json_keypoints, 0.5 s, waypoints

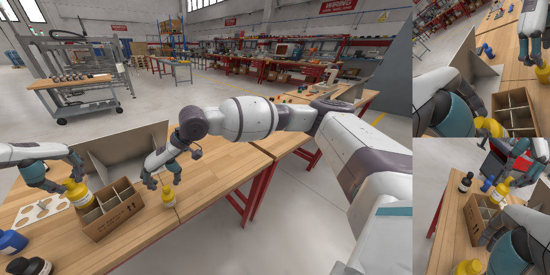R 553 -104 997, 0 0 -100, 41 91 0, 54, tips 21 21 153, 30 95 154, 6 96 155. L 655 138 1072, 0 0 -100, -59 81 0, 20, tips 21 -35 153, 29 -75 154, 5 -77 154. Base. Head -34 34. Camera 209 -50 1411, 68 -46 -57, -56 -83 0
{"right": {"points": [552.6, -104.1, 1117.0, 537.9, -138.3, 997.0, 568.4, -70.4, 997.0], "thumb": [21.2, 20.7, 153.1], "index": [29.8, 95.5, 154.5], "middle": [5.9, 95.6, 154.5]}, "left": {"points": [654.8, 138.3, 1192.2, 642.7, 154.5, 1072.2, 666.5, 122.1, 1072.2], "thumb": [21.5, -35.2, 153.0], "index": [29.3, -75.1, 153.7], "middle": [5.2, -76.6, 153.5]}, "base": [0.0, 0.0, 0.000], "head": [-0.599, 0.602]}

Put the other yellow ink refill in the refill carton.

{"right": {"points": [552.5, -104.1, 1117.8, 537.8, -138.2, 997.8, 568.2, -70.5, 997.8], "thumb": [21.3, 20.4, 153.1], "index": [29.7, 95.6, 154.4]}, "left": {"points": [655.0, 138.9, 1183.6, 647.3, 149.4, 1063.6, 662.4, 128.5, 1063.6], "thumb": [21.4, -49.4, 149.6], "index": [29.7, -69.1, 152.3], "middle": [6.0, -67.9, 149.8]}, "base": [0.1, 0.0, 0.000]}
